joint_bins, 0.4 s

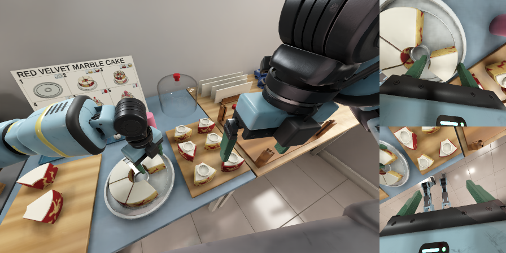R joints 122 37 -55 131 -64 115 -79, 330 -158 243, 0 0 -100, 0 -100 0, 110. L joints 115 30 -88 111 85 -90 128, 451 90 49, 0 -1 -100, 73 -68 0, 75. Torso joints 356. Base. Camera 211 -12 458, 68 -10 -72, -15 -99 0

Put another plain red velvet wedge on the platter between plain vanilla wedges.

128 128 128 128 128 128 128 255 137 132 137 131 142 118 125 175 128 128 128 128
